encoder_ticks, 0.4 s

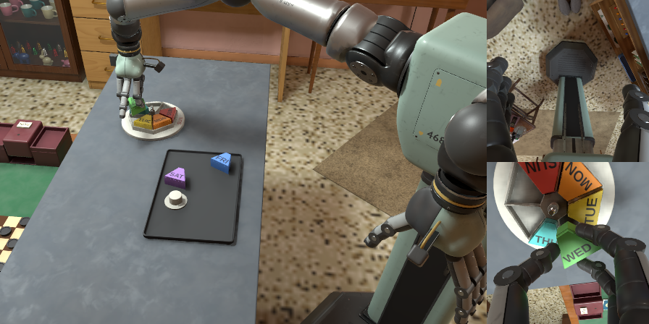R joints -32 105 -12 46 -63 40 24, 280 -836 93, 0 0 -100, 82 58 0, 103, tips 0 -18 145, 23 18 147, 0 103 128, -23 17 146. L joints 133 24 -100 117 -79 39 -86, 406 63 315, 0 0 -100, 0 -100 0, 126, tips 0 76 145, 23 -74 147, 0 -74 147, -23 -74 147. Torso joints 755. Base. Camera 852 140 836, -54 -51 -67, -71 70 4
1682,3245,1914,2575,1327,2498,2319,103,0,-18,145,23,18,147,0,103,128,-23,17,146,3564,2319,915,3382,1152,2489,1070,126,0,76,145,23,-74,147,0,-74,147,-23,-74,147,755,0,0,2048

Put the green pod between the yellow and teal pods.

1675,3242,1918,2575,1336,2494,2327,89,0,-13,144,23,15,146,0,103,128,-23,13,145,3564,2319,915,3382,1152,2490,1069,126,0,76,145,23,-74,147,0,-74,147,-23,-74,147,755,0,0,2048
